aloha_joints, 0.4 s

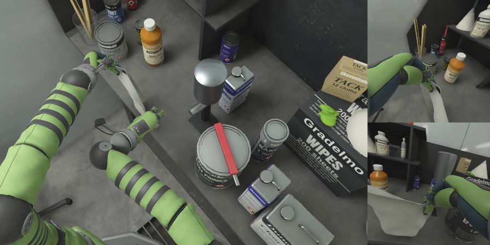R joints -24 68 66 89 -124 92 117, 543 326 199, 42 31 -85, 91 -19 38, 0, tips 14 35 146, 25 45 144, 6 46 144. L joints 102 -29 64 115 0 20 61, 549 520 243, 53 -9 -85, -13 -99 3, 0, tips 12 -36 145, 24 -44 145, 6 -58 143. Torso joints 501. Camera 344 -68 1182, 25 29 -92, 77 -64 0
[1.778, -0.499, 1.114, 1.999, 0.004, 0.354, 1.063, 0.00, 0.012, -0.036, 0.145, 0.024, -0.044, 0.145, 0.006, -0.058, 0.143, -0.411, 1.184, 1.146, 1.546, -2.164, 1.597, 2.043, 0.00, 0.014, 0.035, 0.146, 0.025, 0.045, 0.144, 0.006, 0.046, 0.144, 0.501]

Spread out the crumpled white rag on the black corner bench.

[1.706, -0.498, 1.013, 2.139, -0.077, 0.313, 0.945, 0.00, 0.015, -0.042, 0.145, 0.021, -0.036, 0.142, 0.006, -0.058, 0.143, -0.608, 1.161, 1.014, 1.468, -2.022, 1.759, 1.796, 0.00, 0.016, 0.050, 0.144, 0.021, 0.034, 0.139, 0.006, 0.041, 0.141, 0.502]
